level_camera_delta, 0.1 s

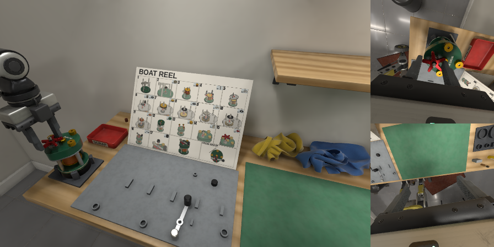R 396 119 159, 0 100 0, 97 0 -23, 110. L -379 328 381, 0 100 0, 33 0 94, 46. Base. Head 13 36. Camera 482, 0 58 81, 100 0 0

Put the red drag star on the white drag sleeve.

R500500500 L499502500500549500490 B500500500
